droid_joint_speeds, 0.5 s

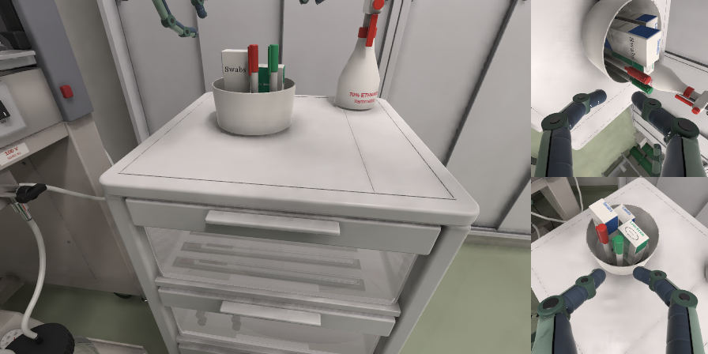R joints -32 70 58 132 -108 63 -73, 386 -339 855, 74 10 -67, 15 -99 3, 20, tips 0 -16 96, 0 15 97. L joints 87 -4 -68 75 -110 65 7, 460 -211 831, 18 -64 -74, 34 -67 66, 18, tips 0 14 96, 0 -15 97. Torso joints 190. Camera 112 -56 839, 67 -51 -54, -60 -80 0

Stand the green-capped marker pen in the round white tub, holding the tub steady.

done
